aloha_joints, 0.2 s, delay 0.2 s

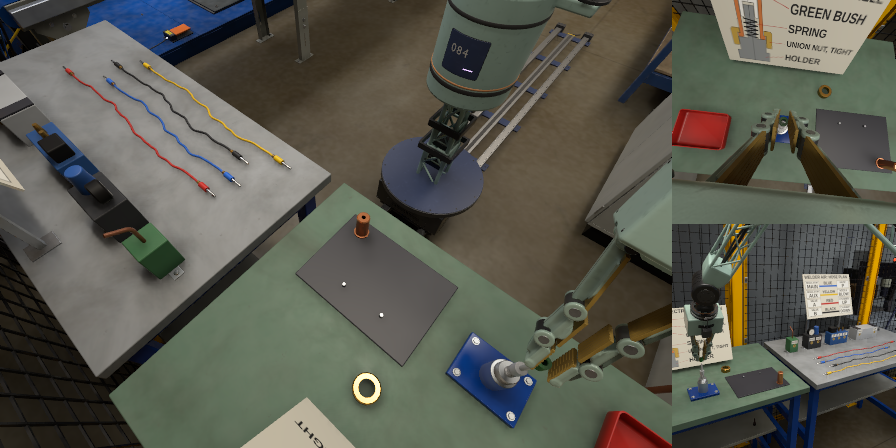R joints -35 46 95 -48 23 -102, 868 479 180, 48 -1 -88, -2 -100 0, 17. Torso joints 222. Camera 1090 322 588, -40 -34 -85, -66 75 0
[-0.618, 0.802, 1.654, -0.830, 0.394, -1.776, 0.10, 0.222]

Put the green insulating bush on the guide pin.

[-0.618, 0.806, 1.655, -0.836, 0.389, -1.770, 0.07, 0.222]
